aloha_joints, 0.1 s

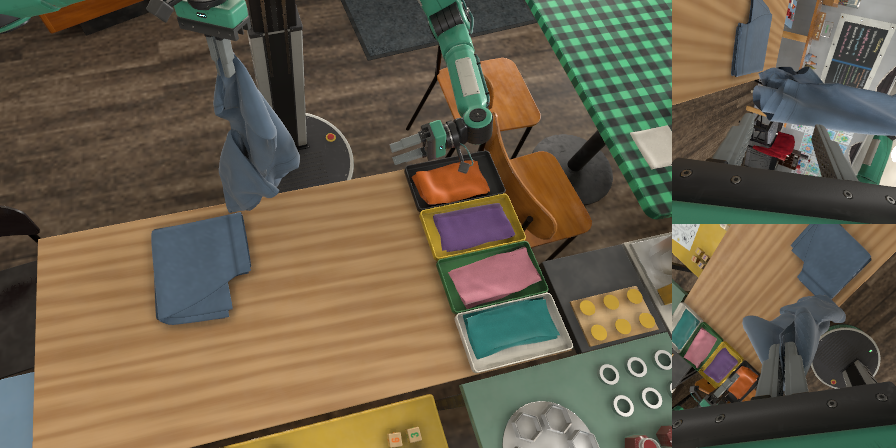R joints 103 43 -75 116 94 -103 -67, 523 -171 661, 26 0 -96, -62 -77 -17, 4. L joints 19 32 -18 85 109 -80 -170, 569 190 322, -1 -97 -26, 4 -26 96, 62. Torso joints 919. Base. Camera 1132 -151 1293, -39 13 -91, 26 97 3
[0.337, 0.558, -0.309, 1.478, 1.903, -1.399, -2.960, 0.57, 1.793, 0.756, -1.308, 2.032, 1.642, -1.792, -1.165, 0.03, 0.919, 0.000, 0.000, 0.000]

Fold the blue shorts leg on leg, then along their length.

[0.344, 0.560, -0.320, 1.463, 1.926, -1.406, -2.820, 0.50, 1.793, 0.746, -1.308, 2.035, 1.636, -1.792, -1.189, 0.01, 0.919, 0.000, 0.000, 0.000]
